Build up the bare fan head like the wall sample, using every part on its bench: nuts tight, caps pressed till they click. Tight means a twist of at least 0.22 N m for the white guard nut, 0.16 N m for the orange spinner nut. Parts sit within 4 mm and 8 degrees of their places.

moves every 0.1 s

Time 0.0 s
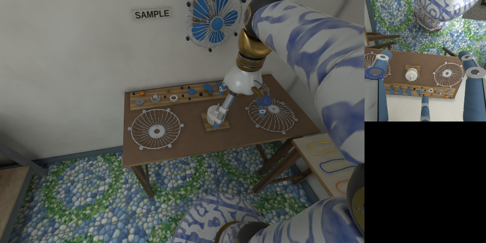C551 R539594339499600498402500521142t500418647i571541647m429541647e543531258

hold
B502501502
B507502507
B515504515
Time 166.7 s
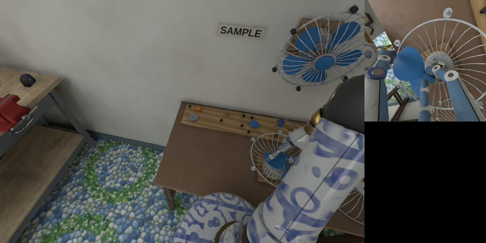C551 R600655332476597493590525536059t500414646i511503646m487505647e566544294

R496517496
R499511499
hold
hold
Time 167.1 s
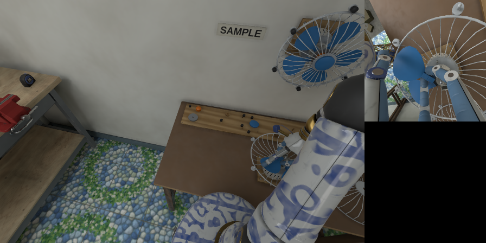C551 R599659331476597492589525538059t500414646i511503646m487505647e567545296

hold
R502503502497505500500
R502506503494510500500
R501506502496508500500
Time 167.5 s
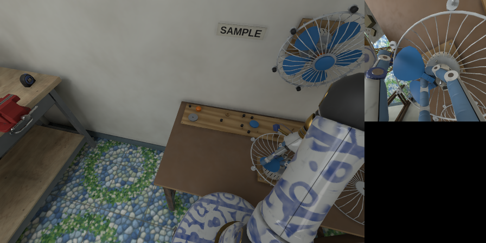C551 R599661331475596490592527530059t500414646i511503646m487505647e568547298

R500503500
R500503499500501500500
R500505500
hold
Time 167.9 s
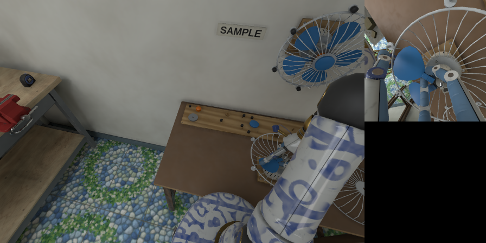C551 R599662331475596489592527527059t500414646i511503646m487505647e568548299

hold
hold
R500503500
R500506500500501500500
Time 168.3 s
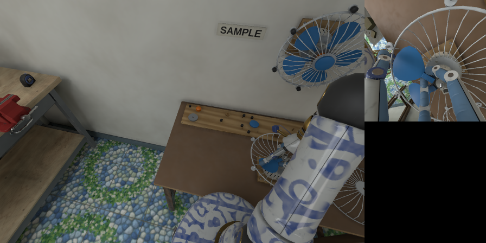C551 R599663331475596490592527527059t500414646i511502646m487505647e569548299

R500507501
R500506501
hold
hold
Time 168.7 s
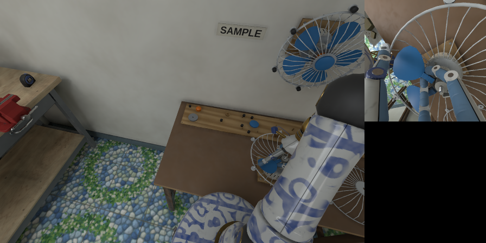C551 R599666331474596490593527526059t500414646i511502646m486505647e569549301

hold
Ri506504499m494504499
hold
Ri506504499m494504499
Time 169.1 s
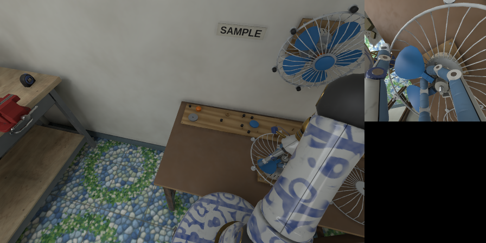C551 R599666331475596490593527526063t500414646i514504645m484507646e569549301

Ri506504499m493504500
Ri508504500m496502501
Ri509505501m496502503
Ri511506502m500500503
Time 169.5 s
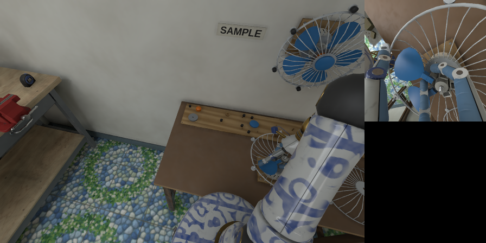C551 R599665331475596490593527526073t500414646i521508644m478509646e569549301

Ri510506503m503499502
Ri501501502m505498501
Ri496498500m503498499
Ri492497500m501501499
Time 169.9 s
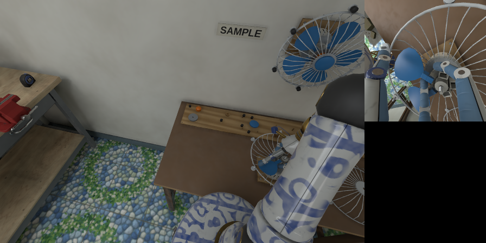C551 R599666331475596490593527526074t500414646i526511647m481508648e569549301

Ri493499500m499502499
Rm499503499
Ri494501499
Ri492502499m500503499
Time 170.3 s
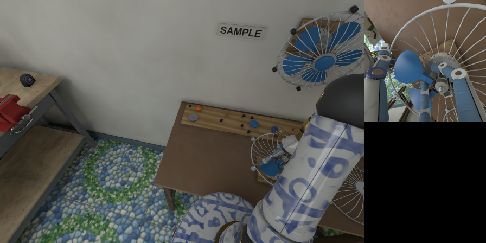C551 R599666331475596490593527526072t500414646i521510647m480510647e569549301

Ri491503498m500503499
Ri491503498m501503499
Rm503503499
R501496499t500501500i494504497m504501499
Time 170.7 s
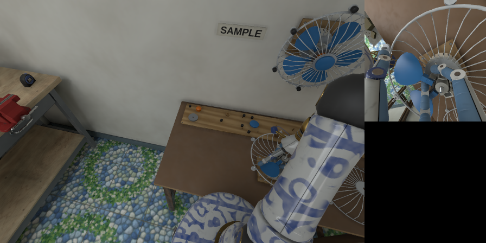C551 R599665331474596490593527526072t500414646i519511646m478512646e569549301

R502487499i495504497m506500499
R502477499i496504497m508498499
R501471499i500502500m505497500
R499472499i504498502m499499501
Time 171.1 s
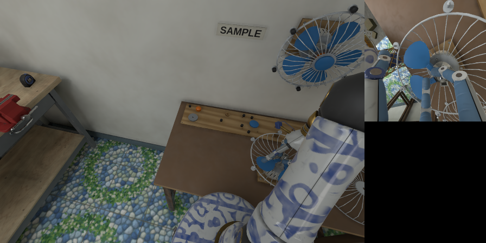C551 R600656331475596490593527526067t500415646i515514644m485511646e567546297

R499478499i505497503m496500501
R499486499
Rm497501500
hold
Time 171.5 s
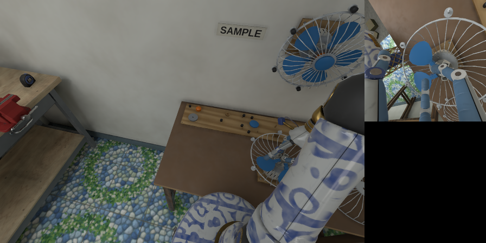C551 R599651331475596490593527526071t500415646i520511647m481511647e565543293

hold
B500499500
R500499500 B500493500
B500483500
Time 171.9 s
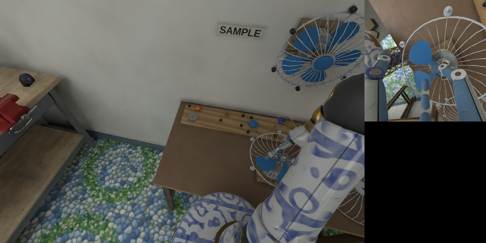C551 R599650331475596490593527526071t500415646i520511647m480512646e565543294

B500473501
B500465501
B500458501
B500452501
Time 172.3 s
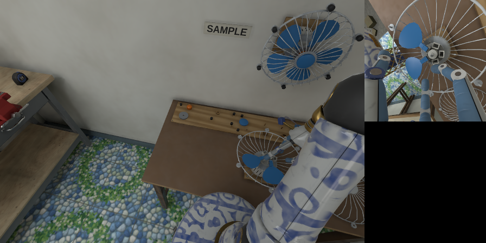C551 R599650331475596490593527526071t500415646i520511647m480512646e563543294

B500448501
B500447501
B499447501
R500500500 B499448501
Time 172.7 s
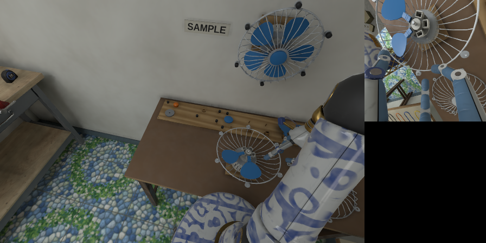C551 R599651331475596490593527526071t500415646i520511647m480512646e565543293

B500452501
B500459501
B500467500
B500475500
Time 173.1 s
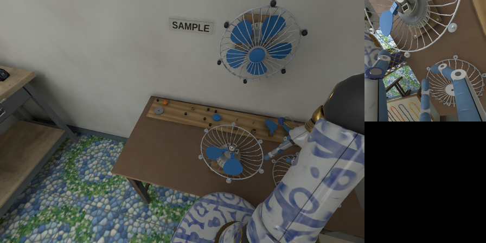C551 R599651331474596490593527526071t500415646i520511647m480512646e564543294

B500484500
hold
hold
hold
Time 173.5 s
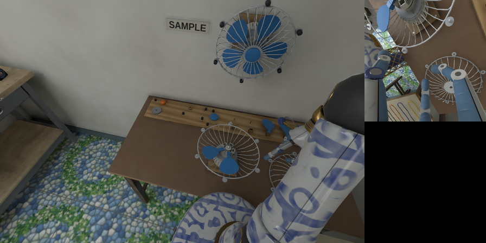C551 R599651331475596490593527526071t500415646i520511647m480512646e565543294

hold
hold
hold
R503503510500509497500
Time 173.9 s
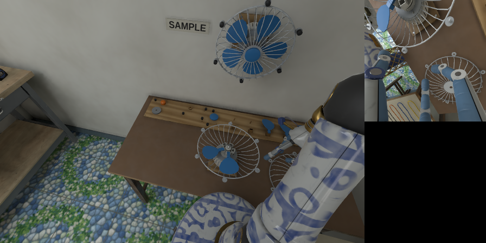C551 R599651331475596490593527526071t500415646i520511647m480512646e565543294

R506506521499520494500
R509510532499531492500
R512514540500539491500
R514516543502544492500
